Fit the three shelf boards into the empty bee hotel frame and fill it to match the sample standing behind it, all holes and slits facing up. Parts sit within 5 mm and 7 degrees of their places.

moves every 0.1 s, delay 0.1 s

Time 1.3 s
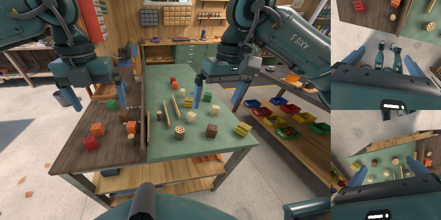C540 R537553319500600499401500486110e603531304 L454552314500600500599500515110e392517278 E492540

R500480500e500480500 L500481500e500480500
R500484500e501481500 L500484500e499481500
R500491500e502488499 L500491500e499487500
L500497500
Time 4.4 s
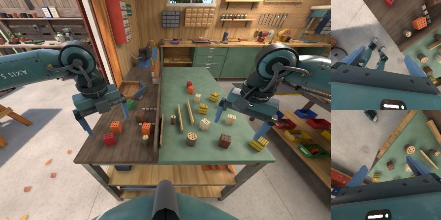C540 R559577314500600500426500567110e623534276 L451576317500600500574500568110e385528282 E500540

R508519501500518500500 L486519499500483500500
R508519501500518500500 L485520498500482500500
R508519501500518500500 L486519498500482500500
R508519501501518500500 L486519498500482500500
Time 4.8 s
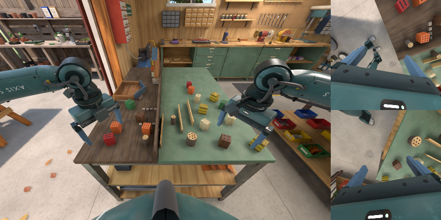C540 R562585314500600499445501584110e625537273 L445585316500600500553500585110e380532277 E500540

R507518501501517500500 L486519498500483500500
R508519501500518500500 L485520498500482500500
R508519501500518500500 L486519498500482500500
R508519501500518500500 L486520498500482500500
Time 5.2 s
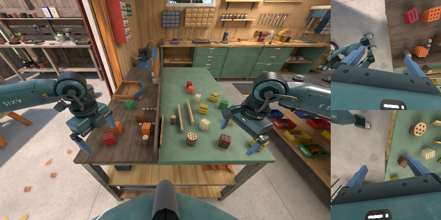C540 R565593314500600500469500595110e627540270 L439593315500600500530500595110e377536273 E500540

R508519501500518500500 L486520498500482500500e493505489
R508518501500517500500 L487519498500483500500e494504490
R507516500500515500500 L488516499500485500500e495504491
R504511500501510500500 L492510499500491500500e497504494
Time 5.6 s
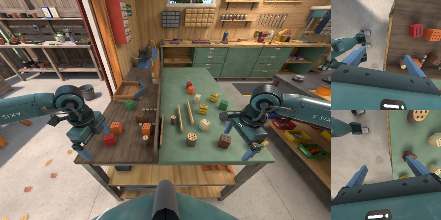C540 R569602315500600500494501600110e628543268 L433602314500600500505500600110e375539268 E500540

L497503500e499501498
R500500500500500500500 Le500500500
hold
B500500501
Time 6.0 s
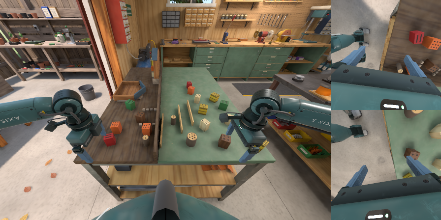C540 R569603315500600500500500600110e628543268 L432603314500600500500500600110e374539268 E500540

B502498508
B505495520
B508492535
B511489549
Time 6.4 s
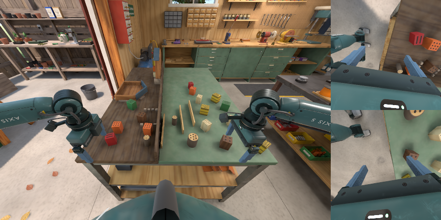C540 R569603315500600500500500600110e628543271 L432603314500600500500500600110e374539266 E500540

B514486561
B517484569
B518483574
B518484575
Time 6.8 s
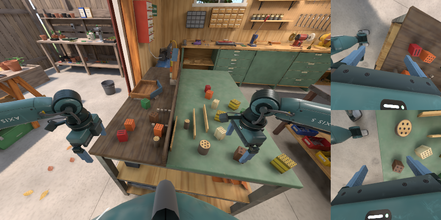C540 R569603315500600500500500600110e627543272 L432603314500600500500500600110e374539265 E500540

B517484574
B516485569
B514486561
B512488551
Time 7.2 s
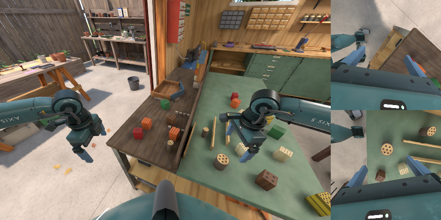C540 R569603315500600500500500600110e627543271 L432603314500600500500500600110e374539266 E500540

B508492537
B505495522
B502498508
hold
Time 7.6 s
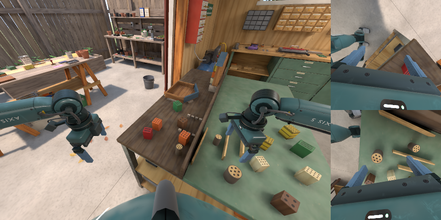C540 R569603315500600500500500600110e628543268 L432603314500600500500500600110e374539268 E500540

hold
hold
hold
hold
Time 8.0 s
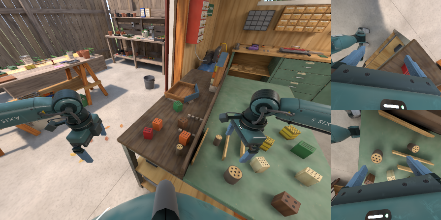C540 R569603315500600500500500600110e628543268 L432603314500600500500500600110e374539268 E500540

R510503508500494500460
R520506517500487500460
R527509523500483500460
R528509524500482500460
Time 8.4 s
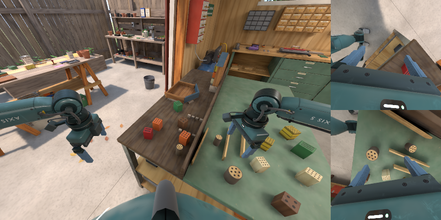C540 R576605321500600500484500599089e628543267 L432603314500600500500500600110e374539268 E500540

R529509524500482500460
R528509525500481500460
R528509525500481500460
R528509524500481499462
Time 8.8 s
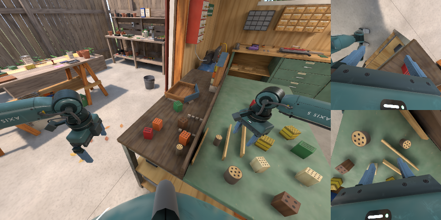C540 R588609331500600499459500591053e628545268 L432603314500600500500500600110e374539268 E500540

R529509524501482499500
R528509525501482500500
R529509525500481500500
R529509525500481500500
